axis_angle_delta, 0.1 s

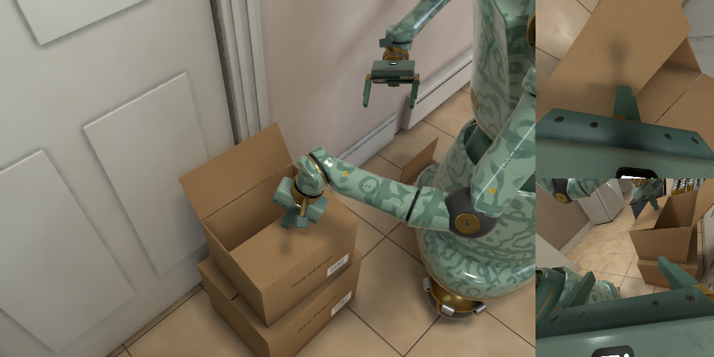R 323 -132 581, 20 91 -35, 95 -27 -17, 110. L 590 204 499, 34 -2 -94, 89 -33 32, 0. Camera 546 808 1359, 9 -65 -75, -100 -5 -7

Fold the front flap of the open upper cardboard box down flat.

right position: 0.0 0.0 0.0
left position: -0.1 0.0 -0.6; rotation: -0.90 -0.44 0.09 0.1
